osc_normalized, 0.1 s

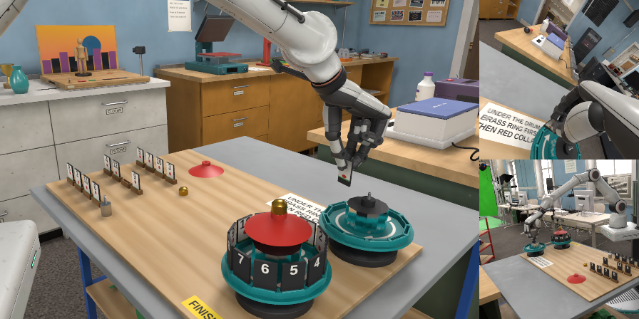R 803 165 181, 6 1 -100, 98 21 6, 0, tips 22 56 176, 33 77 178, 9 77 177, -15 61 79, -31 60 72. Base. Camera 335 -515 465, 29 89 -34, 95 -31 2

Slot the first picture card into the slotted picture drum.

[0.110, -0.094, 0.006, 0.000, 0.000, 0.000, 1.00, 0.000, 0.000, 0.000, 0.000, 0.000, 0.000, 0.000, 0.000, 0.000, 0.000, 0.000, 0.000, 0.000, 0.000, 0.000, 0.000, 0.000, 0.000]
